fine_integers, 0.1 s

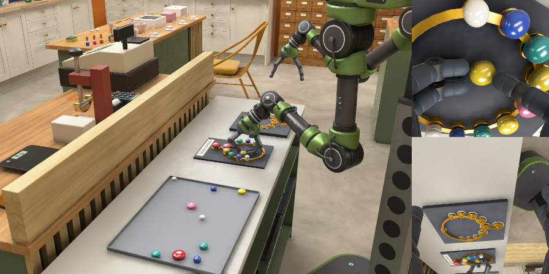R 700 -231 992, -14 22 -97, -84 -54 0, 126, tips 0 -75 146, 12 74 147, -12 74 147. L 438 288 834, 8 12 -99, 62 77 14, 23, tips 0 20 130, 12 -19 131, -12 -19 131. Base. Camera -712 1380 1608, 72 -57 -41, -62 -79 0
69969,-23070,99180,-26328,14338,3492,12610,0,-7485,14559,1152,7363,14674,-1151,7364,14674,43752,28788,83390,10278,29176,2139,2270,0,2039,12962,1152,-1938,13082,-1151,-1944,13072,0,0,0

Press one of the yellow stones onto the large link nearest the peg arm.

69975,-23051,99182,-26324,14335,3497,12610,0,-7483,14560,1152,7360,14675,-1151,7360,14675,43643,28165,83436,11363,28641,2057,2282,0,2041,12958,1151,-1948,13075,-1152,-1954,13064,5,-5,-2
